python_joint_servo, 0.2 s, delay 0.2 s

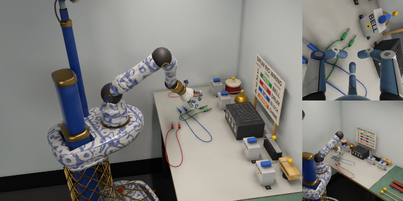R joints 45 48 48 128 39 -40 10, 581 -46 85, 67 -10 -74, 15 -95 26, 28, tips 0 -22 133, 19 11 132, -19 11 132. Torso joints 536. Base. Camera -485 -1413 1188, 41 75 -53, 86 -51 -6
arm.servo_j([0.788, 0.845, 0.841, 2.231, 0.688, -0.692, 0.174])
arm.gripper.move(0.028)
arm.move_thumb(0.000, -0.022, 0.133)
arm.move_index(0.019, 0.011, 0.132)
arm.move_middle(-0.019, 0.011, 0.132)
torso.move(0.536)
base.move(0.000, 0.000, 0.000)

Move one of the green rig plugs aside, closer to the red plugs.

arm.servo_j([0.770, 0.869, 0.751, 2.126, 0.619, -0.465, -0.035])
